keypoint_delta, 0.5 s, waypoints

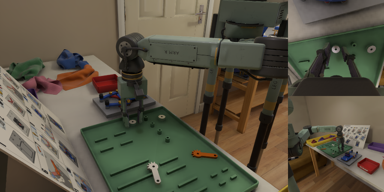R -34 406 631, 0 100 0, 95 0 31, 35. Camera 436, 0 45 89, 100 -1 0

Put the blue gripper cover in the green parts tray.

R500430540495500533505500467
